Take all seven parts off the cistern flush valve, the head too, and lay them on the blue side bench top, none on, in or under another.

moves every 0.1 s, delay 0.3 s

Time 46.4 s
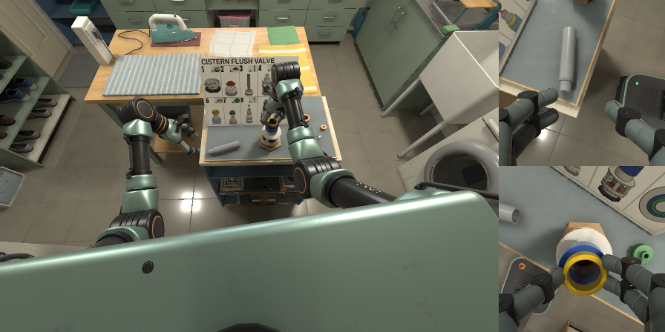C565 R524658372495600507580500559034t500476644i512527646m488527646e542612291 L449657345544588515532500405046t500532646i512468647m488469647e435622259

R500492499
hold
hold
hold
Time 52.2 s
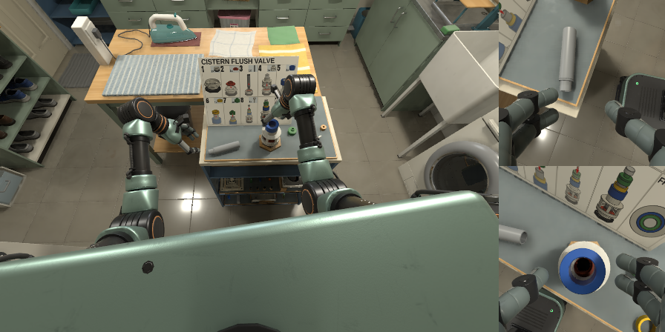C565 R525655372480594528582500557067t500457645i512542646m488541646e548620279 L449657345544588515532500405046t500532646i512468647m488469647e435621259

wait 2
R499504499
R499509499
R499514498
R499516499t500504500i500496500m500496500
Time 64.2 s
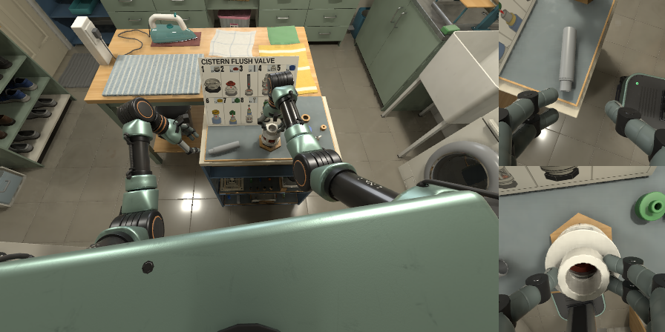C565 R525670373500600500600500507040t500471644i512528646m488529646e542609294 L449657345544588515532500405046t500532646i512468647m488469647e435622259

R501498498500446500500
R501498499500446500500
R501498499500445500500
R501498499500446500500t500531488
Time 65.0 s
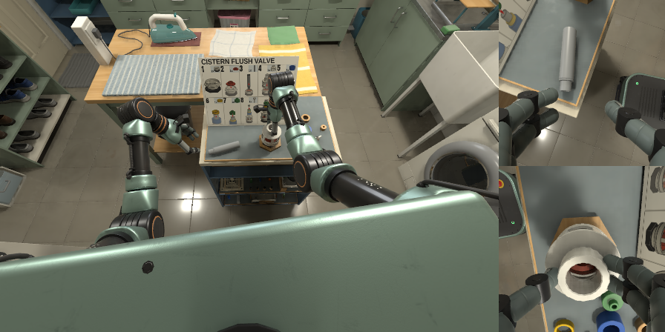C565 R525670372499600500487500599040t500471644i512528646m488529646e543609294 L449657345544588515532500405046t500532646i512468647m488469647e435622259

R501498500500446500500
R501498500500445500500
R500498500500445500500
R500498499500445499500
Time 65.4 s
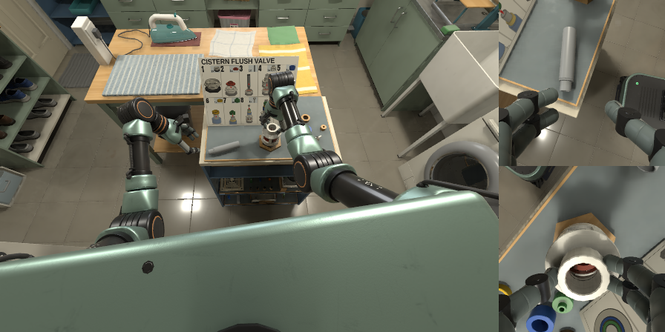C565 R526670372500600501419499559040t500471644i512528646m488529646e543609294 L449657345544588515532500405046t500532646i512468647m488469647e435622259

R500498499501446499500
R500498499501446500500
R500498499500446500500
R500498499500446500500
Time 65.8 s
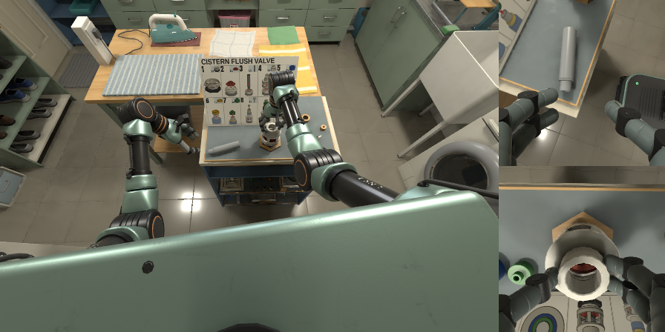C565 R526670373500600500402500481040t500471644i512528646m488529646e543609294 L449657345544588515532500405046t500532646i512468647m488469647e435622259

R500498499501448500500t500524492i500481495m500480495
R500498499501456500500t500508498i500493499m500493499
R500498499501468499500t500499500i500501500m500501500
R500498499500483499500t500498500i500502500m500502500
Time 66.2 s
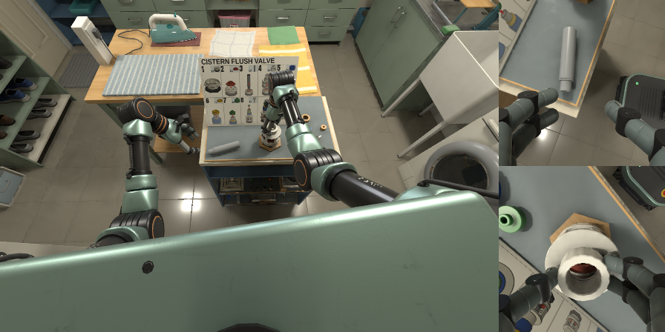C565 R525669373499600500446500416040t500471644i512528646m488529646e543609295 L449657345544588515532500405046t500532646i512468647m488469647e435622259

R500499499500496500500t500497500i500503500m500503500
R500499499500511500500t500497500i500503500m500504500
R501499498500524500500t500493500i500507500m500506500
R501499498500538500500i500506500
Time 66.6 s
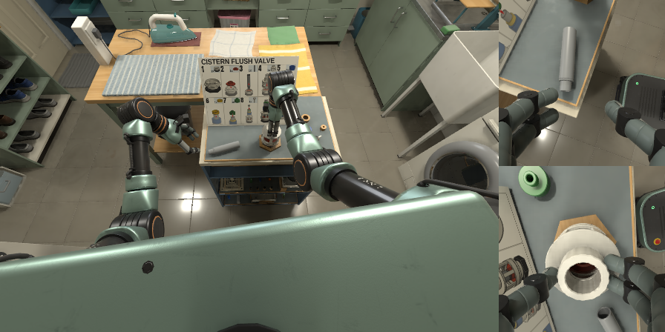C565 R525669373500600500492500400045t500469645i512530647m488531647e542609295 L449657345544588515532500405046t500532646i512468647m488469647e435622259

R501499498500548501500i500504500m500503500
R501499498500553501500t500499501
R501499498500554500500
R501499498500554500500
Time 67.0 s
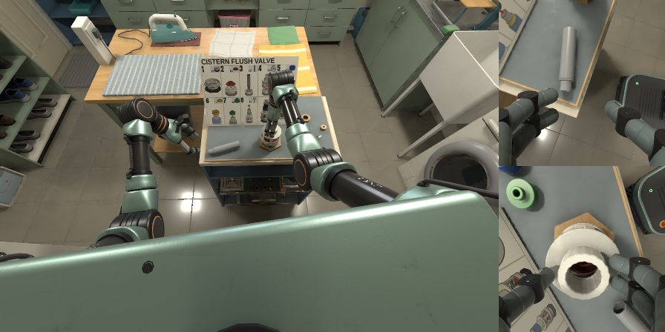C565 R525669373500600500460500408056t500463645i512536647m488536647e542609295 L449657345544588515532500405046t500532646i512468647m488469647e435622259

R500499498500555500500
R500499499500554500500
R500499499500554501500
R500499498500555501500
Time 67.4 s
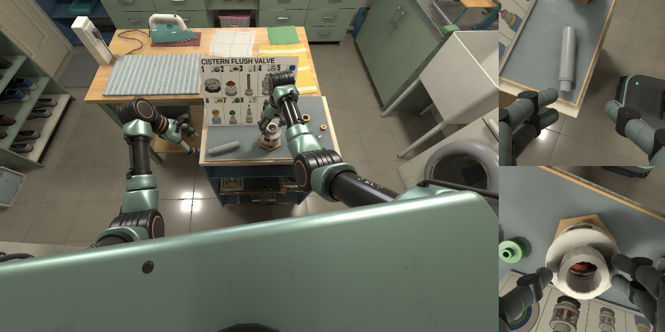C565 R526669373500600501406500466058t500462646i512537647m488537647e543609294 L449657345544588515532500405046t500532646i512468647m488469647e435622259

R501499498500554500500
R500498498500554500500
R500498498500554501500
R500499498500554501500
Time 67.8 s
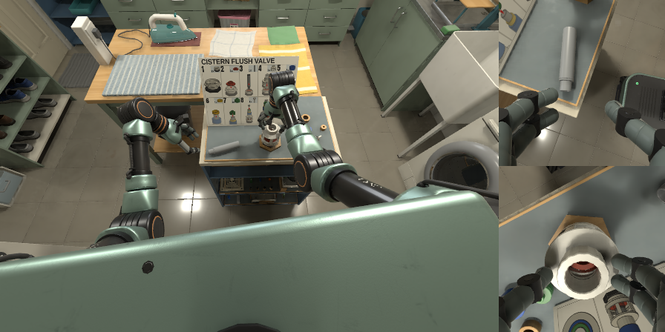C565 R526669373500600501411499545058t500462646i512537647m488537647e543609294 L449657345544588515532500405046t500532646i512468647m488469647e435622259

R500499499500554500500
R499499499500554500500
R499499499500554501500
R500499499500554501500
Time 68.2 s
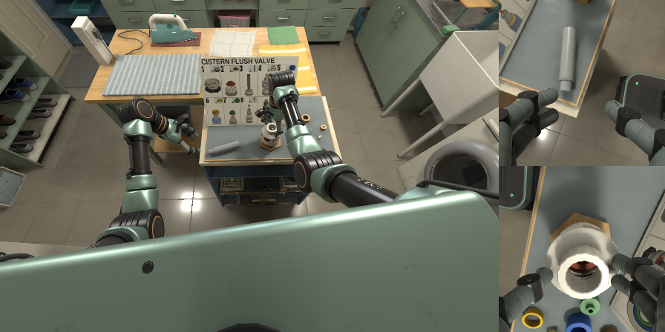C565 R525669372500600501471499596058t500462646i512537647m488537647e543609294 L449657345544588515532500405046t500532646i512468647m488469647e435622259

R501499499500554500500t500504500i500496500m500496500
R500498499500555500500t500507499i500495500m500495500
R500499499500552501500t500503500i500497500m500497500
R500499499500542501500t500508498i500494499m500494499
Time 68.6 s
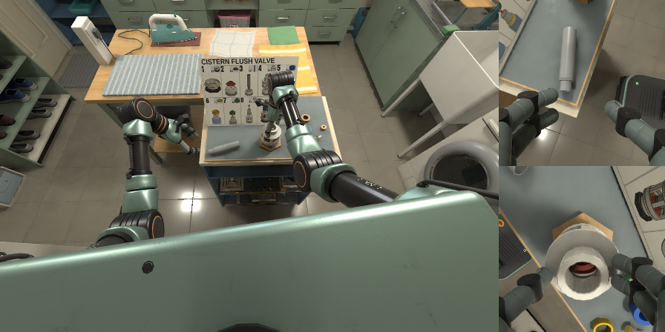C565 R525669372499600501550500587058t500462646i512537647m488537647e542609294 L449657345544588515532500405046t500532646i512468647m488469647e435622259

R500499499500531500500t500504500i500496500m500496500
R500499499500516500500t500504500i500495500m500495500
R501499499500506500500t500498501i500501501m500500501
R501499499t500512497i500491498m500491498
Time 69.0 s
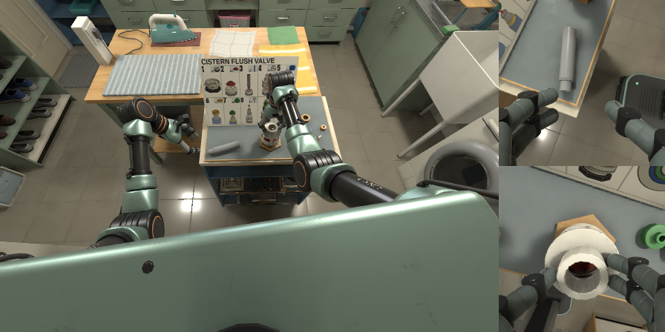C565 R525669373499600501596500530048t500468645i512533646m488533646e542609294 L449657345544588515532500405046t500532646i512468647m488469647e435622259

Rt500525491i500482495m500482495
Rt500534485i500474491m500475491
Rt500532486i500475492
Rt500532487i500474492m500474492
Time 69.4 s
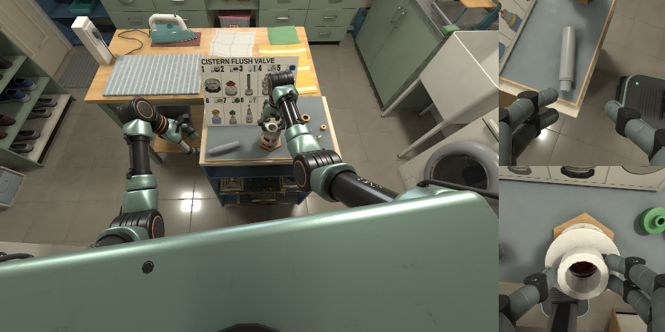C565 R525669373500600500599500515043t500470645i512530647m488530647e542609294 L449657345544588515532500405046t500532646i512468647m488469647e435622259

hold
hold
R500498499500488500500
R500498499500475500500
R501498498500462500500
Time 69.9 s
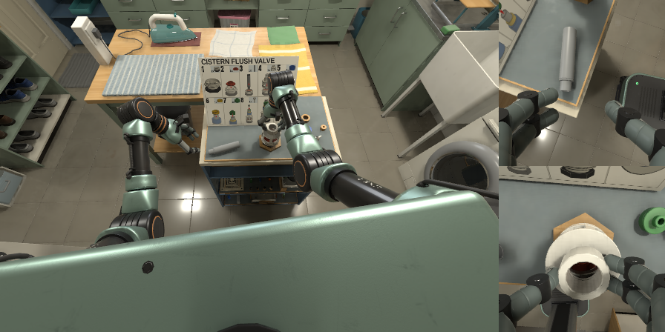C565 R525669373500600500599500515039t500472644i512529646m488529646e542609294 L449657345544588515532500405046t500532646i512468647m488469647e435622259

R501498498501451500500t500530487m500475492
R501498498501447500500
R501498498500446499500
R501498499500446499500
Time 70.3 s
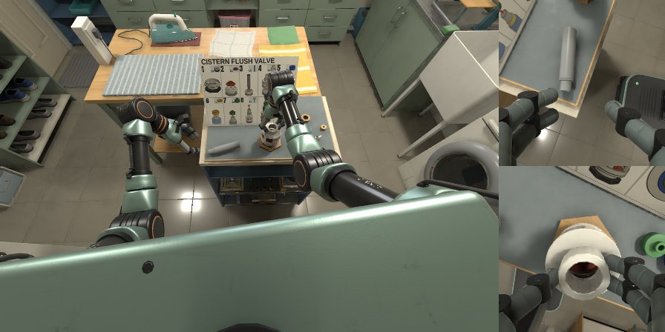C565 R525669372500600500583500555039t500472644i512529646m488529646e542609294 L449657345544588515532500405046t500532646i512468647m488469647e435622259

R501498499500445500500
R501498499500447500500
R501498499501447500500
R501498499501446500500
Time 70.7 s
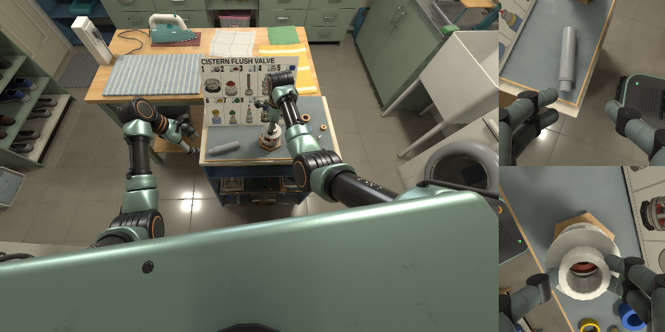C565 R525669372500600500516500599039t500472644i512529646m488529646e542609294 L449657345544588515532500405046t500532646i512468647m488469647e435622259

R501498499500445500500
R501498499500444499500
R500498500501445499500
R500498499500445500500
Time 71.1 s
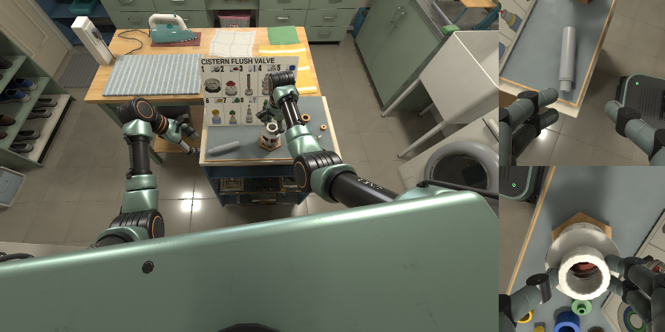C565 R526669372499600501441499580039t500472644i512529646m488529646e543610294 L449657345544588515532500405046t500532646i512468647m488469647e435622259

R500498499500445500500
R501498500500445500500
R500497499501446500500
R500497499501445500500
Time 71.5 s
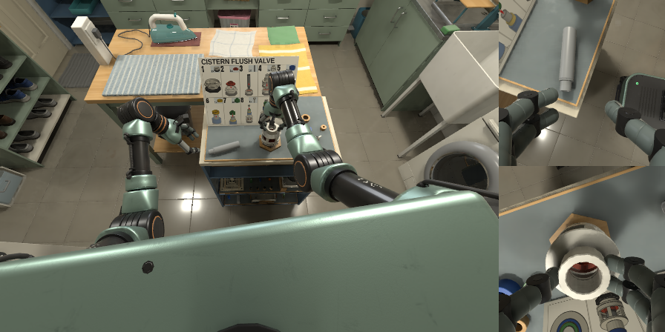C565 R526669373500600500401500512039t500472644i512529646m488529646e543609294 L449657345544588515532500405046t500532646i512468647m488469647e435622259

R500498499500445499500
R500498499500445499500
R500498499501447500500
R500499499501457500500
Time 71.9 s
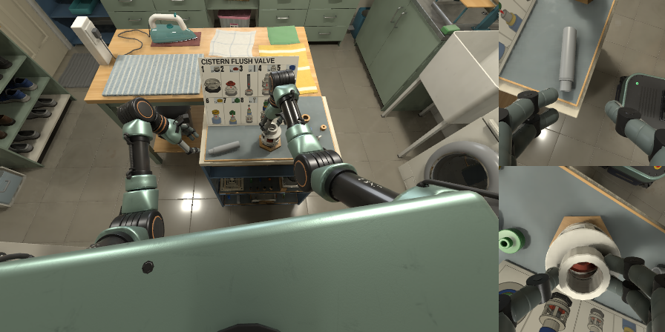C565 R525669373499600500423500436039t500472644i512529646m488529646e543609294 L449657345544588515532500405046t500532646i512468647m488469647e435622259

R500498499500470500500
R500495499500483500500
R501492498
R501488498
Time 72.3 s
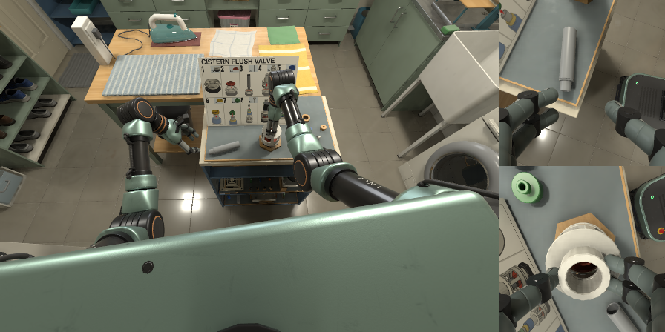C565 R525669373500600500482500402039t500472644i512529646m488529646e543609294 L449657345544588515532500405046t500532646i512468647m488469647e435622259

R500483499
R500483499
R500487498
R500492498
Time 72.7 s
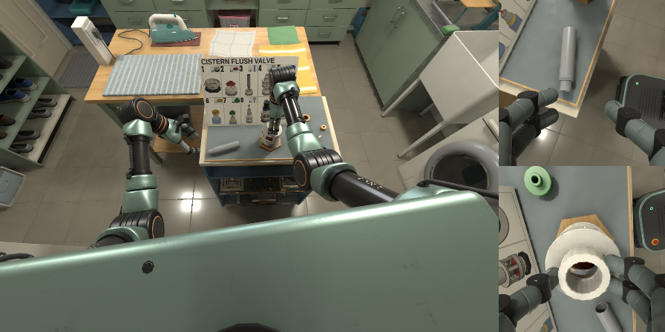C565 R525665373499600500492500400039t500472644i512529646m488529646e542609294 L449657345544588515532500405046t500532646i512468647m488469647e435621259

hold
hold
hold
R509499497500501500500
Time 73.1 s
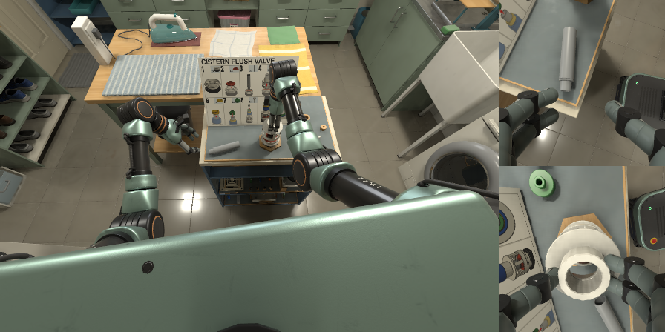C565 R525660373499600500492500400039t500472644i512529646m488529646e542609295 L449657345544588515532500405046t500532646i512468647m488469647e435622259

R520499494500503500500
R534499489500506500500
R545501486500509500500
R551513485500512500500
R549526486500514500500
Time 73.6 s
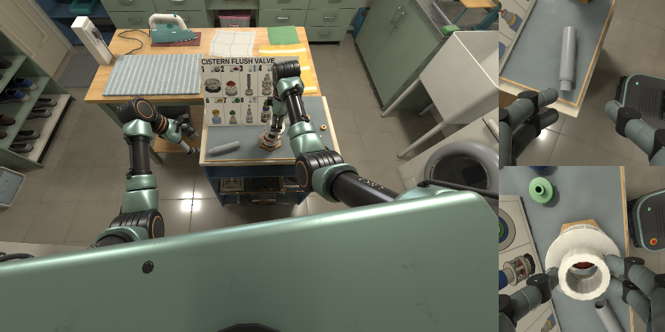C565 R529660372500600500490500401039t500472644i512529646m488529646e545610293 L449657345544588515532500405046t500532646i512468647m488469647e435622259

R532533491500512500500
R515534495500509499500
R504527497500506499500
R500517498500503500500
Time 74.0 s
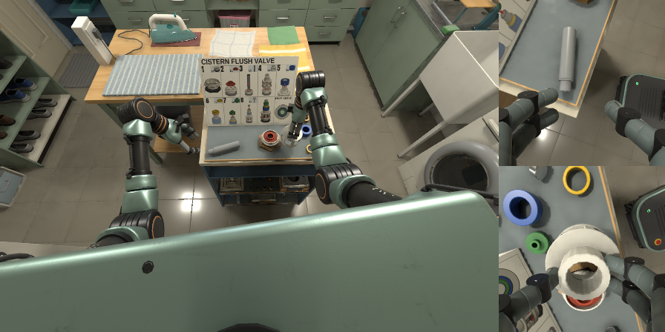C565 R549667367500600501473500404039t500472644i512529646m488529646e559616287 L449657345544588515532500405046t500532646i512468647m488469647e434622259

R500507499
R501501499
hold
hold
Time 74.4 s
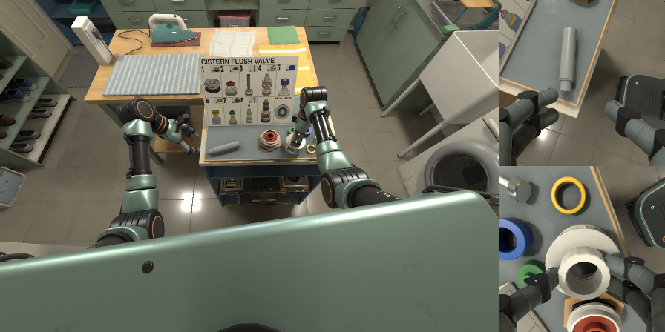C565 R553679365500600500464500407039t500472644i512529646m488529646e561617286 L449657345544588515532500405046t500532646i512468647m488469647e435621259

R499499499t500525491i500479494m500480494
R499499499t500520495i500484497m500484497
Rt500498505i500503504m500503504
Rt500471506i500525504m500526504
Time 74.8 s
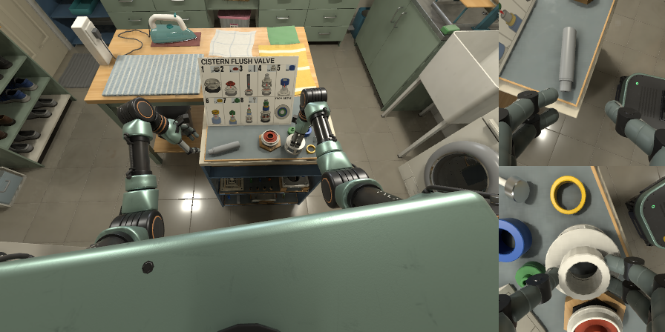C565 R553679366500600500464500407039t500472644i512529646m488529646e561617286 L448657345544588515532500405046t500532646i512468647m488469647e434622259

Rt500456500i500541500m500541500
Rt500463497i500536497m500536497
Ri500521496m500521496
Rt500491497i500509497m500509497
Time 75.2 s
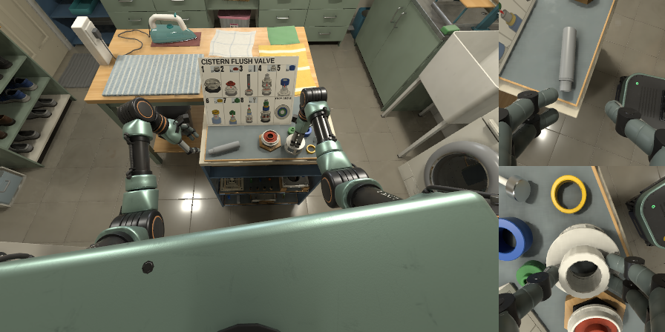C565 R553679366500600500464500407054t500465650i512536650m488536650e561617286 L449657345544588515532500405046t500532646i512468647m488469647e435622259

Rt500494498
R500498498t500502499i500497500m500497500
R500492498t500511500i500488500m500488500
R499483499t500512500i500488500m500488500
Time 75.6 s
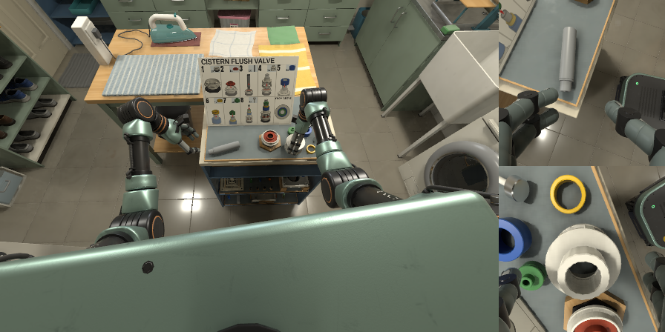C565 R553679366500600500464500407126t500428647i512572647m488572647e561617286 L449657345544588515532500405046t500532646i512468647m488469647e435621259

R496473501t500510499i500490499m500490499
R488469502t500507499i500490499m500490499
R470479506t500506500i500489500m500489500
R452492511t500506500i500488500m500488500
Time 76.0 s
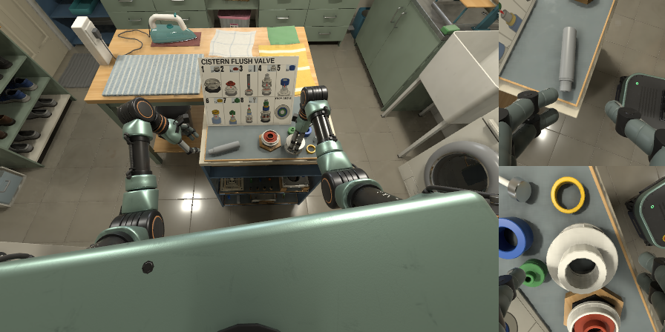C565 R553676365500600500464500407110t500435646i512562647m488562647e561617286 L449657345544588515532500405046t500532646i512468647m488469647e434621259

R445504513t500507500i500487496m500487496
R449511512t500508500i500488492m500488492
R465522508t500508500i500486485m500486485
R484531503t500509497i500490488m500490488
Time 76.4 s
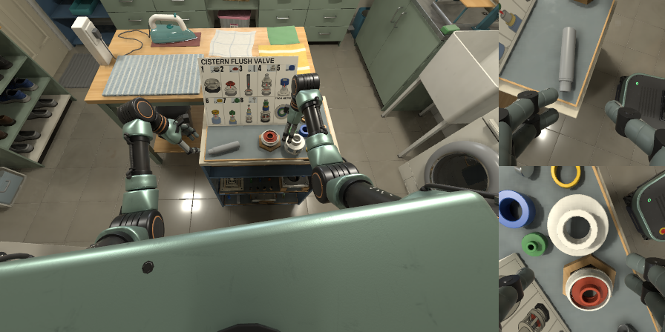C565 R541668369500600500464500407089t500444646i512550647m488550647e552614290 L448657345544588515532500405046t500532646i512468647m488469647e434622259

R496528500t500509493i500497493m500497493
R500518498t500509490i500498498m500498498
R501508499t500512487
Rt500512495i500496498m500496498
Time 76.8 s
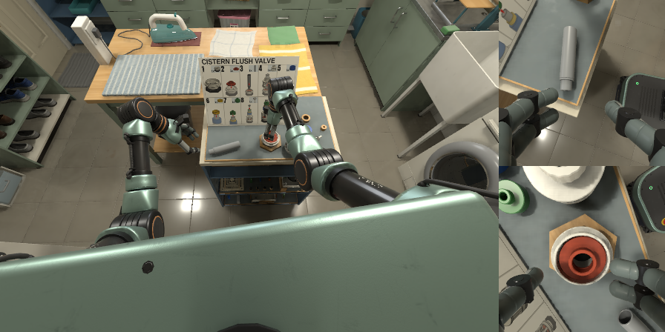C565 R526677373500600500464500407061t500454645i512532633m488532633e543608295 L449657345544588515532500405046t500532646i512468647m488469647e435622259

Rt500498501i500499499m500499499
Rt500498499
R501499498t500500496i500501501m500501501
Rt500504498i500497500m500497500
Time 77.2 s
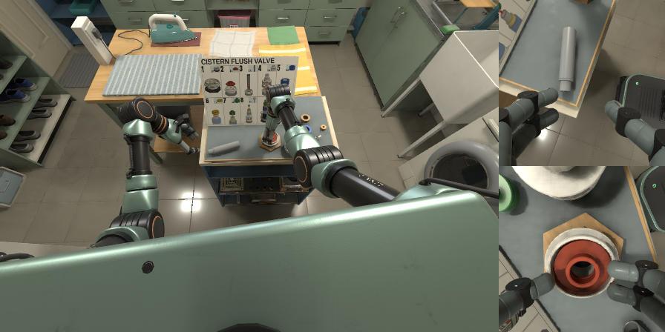C565 R525682373500600500464500407044t500468632i512530631m488530631e543607296 L449657345544588515532500405046t500532646i512468647m488469647e435622259

Rt500500499i500501501m500501501
R500502498t500502498i500498499m500498499
R500506498500501500500i500500501m500499500
R500508498t500500499i500499500
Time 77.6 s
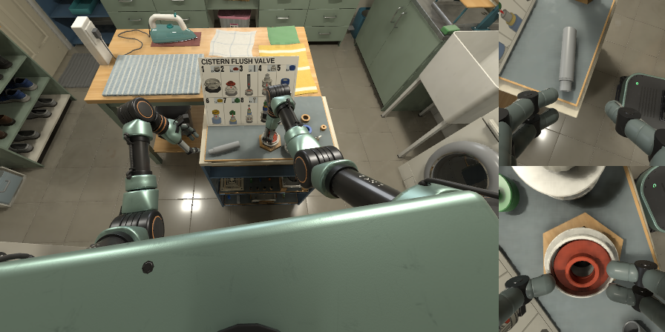C565 R525682373500600500464500407043t500468631i512529630m488529630e543608296 L449657345544588515532500405046t500532646i512468647m488469647e435622259

R501507499t500501500m500500501
R501504498
hold
R500499498t500501500
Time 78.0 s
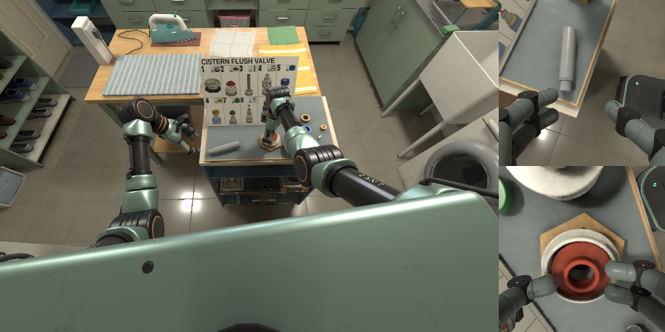C565 R525685372500600500463500407041t500470629i512528631m488527630e543607297 L449657345544588515532500405046t500532646i512468647m488469647e435622259

Rt500505500i500496500m500495500
Rt500512500i500488500m500488500
Rt500511500i500488500m500488500
Rt500501500i500495500m500495500
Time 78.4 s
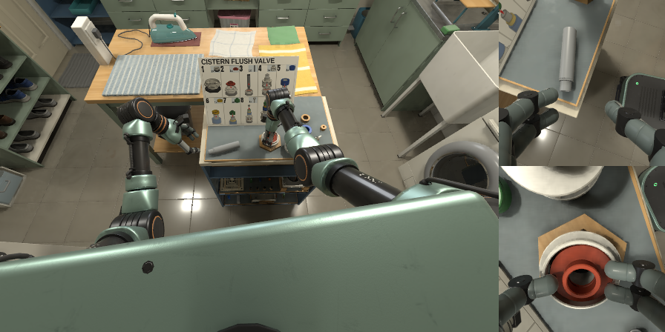C565 R525686372500600500463500407040t500471630i512528631m488528631e543607297 L449657345544588515532500405046t500532646i512468647m488469647e435622259

Rt500498498i500501498m500499498
Rt500501496i500500497m500498496
Rt500501498m500499498
Rt500504499i500497500m500497499
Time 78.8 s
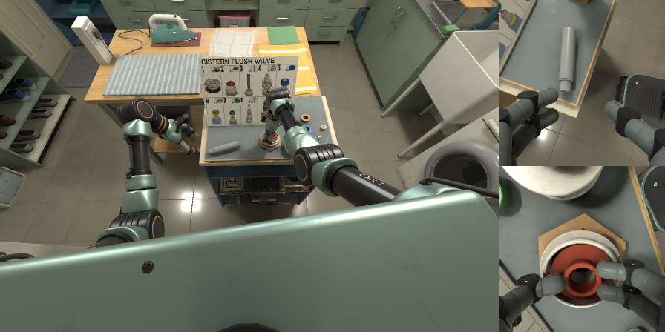C565 R525686373500600500463500407028t500476631i512521632m488521632e543607297 L449657345544588515532500405046t500532646i512468647m488469647e435622259

Ri500497500
hold
Ri500496499m500496499
R501498498
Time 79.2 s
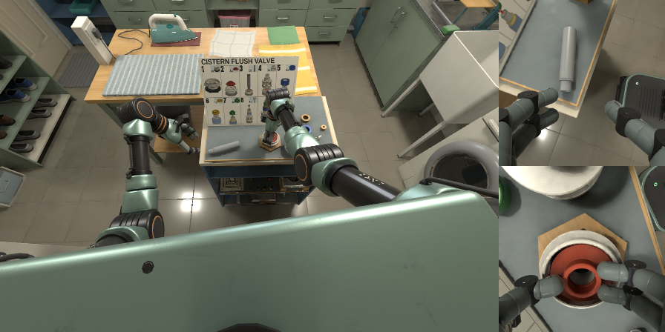C565 R525686372500600500463500407028t500476629i512521630m488521631e543607297 L449657345544588515532500405046t500532646i512468647m488469647e435621259

R501493499
R500487499
R500484499t500505499m500496499
R500486498
R500491498
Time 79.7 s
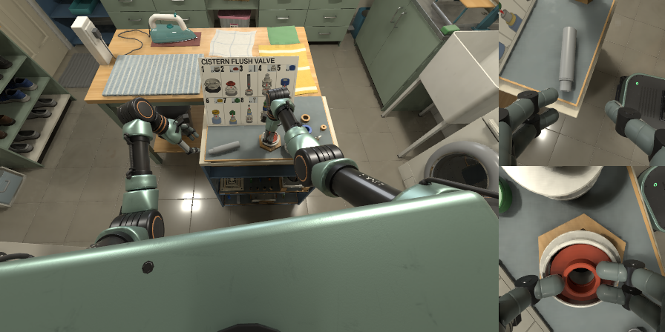C565 R525685372500600500463500407027t500476629i512520630m488521631e543607297 L449657345544588515532500405046t500532646i512468647m488469647e435622259

hold
hold
R501499499
R501497499i500495498m500496498
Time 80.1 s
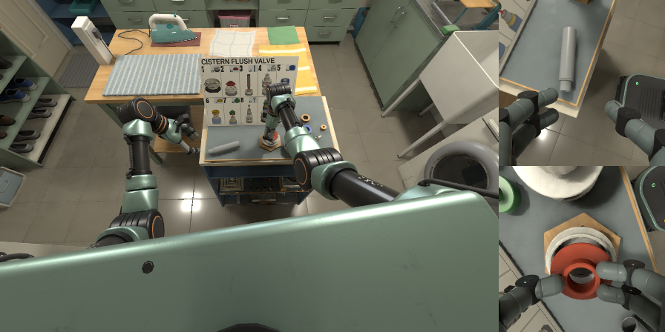C565 R525680372500600500463500407027t500476630i512521631m488521631e543608295 L449657345544588515532500405046t500532646i512468647m488469647e435622259

R502491499
R506484498
R518482496
R533483494
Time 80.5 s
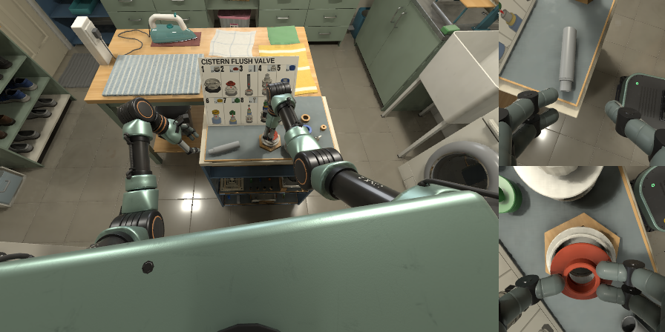C565 R525679372500600500463500407027t500476630i512520631m488521631e543608295 L449657345544588515532500405046t500532646i512468647m488469647e435621259

R547489492
R555496491
R558500491
R558499491
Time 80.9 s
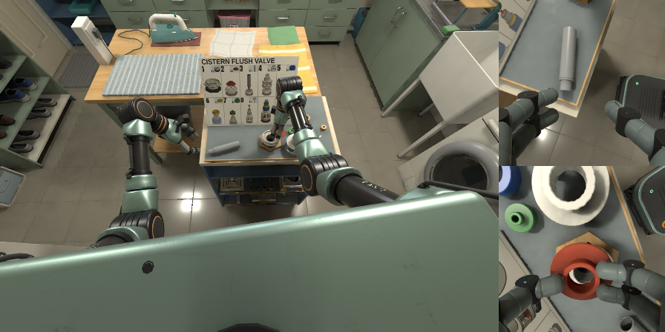C565 R535673371500600500463500407027t500476630i512520631m488520631e547612292 L449657345544588515532500405046t500532646i512468647m488469647e435622259

R556499490
R556500491
R556504491
R554511491
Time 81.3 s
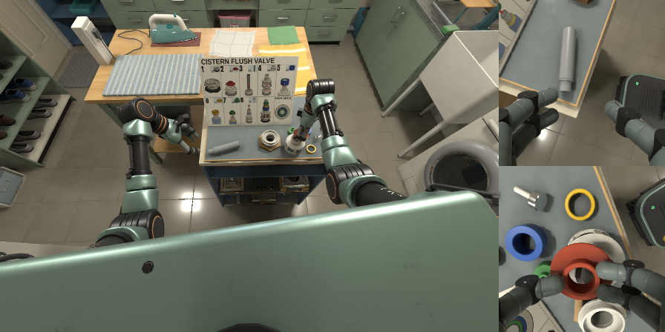C565 R560672367500600500463500407027t500476630i512520631m488520631e564616288 L449657345544588515532500405046t500532646i512468647m488469647e434622259

R545525492500499500500
R535537494
R518537496500500499500
R507532498i500495497
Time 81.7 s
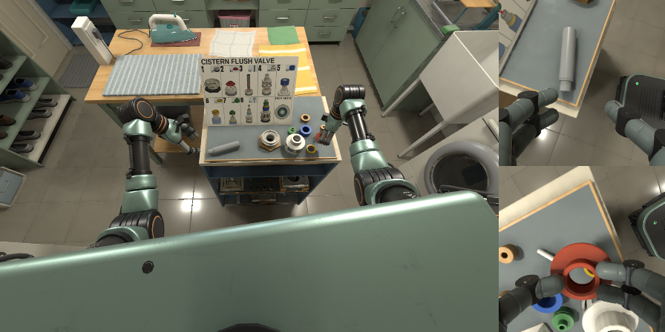C565 R584677364500600500463500407027t500476630i512520631m488520631e581614284 L448657345544588515532500405046t500532646i512468647m488469647e434622259

R501522498t500506497i500494496m500495498
R499513498
R499506498i500495497m500496499
Rt500505498i500495498m500497499
